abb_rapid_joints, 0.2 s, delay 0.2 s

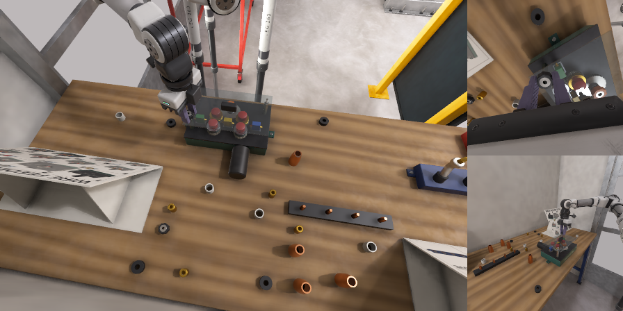R joints 67 110 -83 121 -69 85 162, 641 -23 119, 0 0 -100, -95 31 0, 24. Torso joints 589. Base. Camera 988 156 609, -44 -7 -90, -16 99 0
MoveAbsJ [67.1,110.3,-83.0,120.6,-68.9,85.3,161.9], vmax, fine, tool0;
g_MoveTo 24.5;
Set_torso [588.8];
Set_base [0.0,0.0,0.0];

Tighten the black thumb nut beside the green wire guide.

MoveAbsJ [67.4,110.3,-83.0,120.8,-69.3,85.0,162.5], vmax, fine, tool0;
g_MoveTo 35.5;
Set_base [-0.1,0.2,0.0];
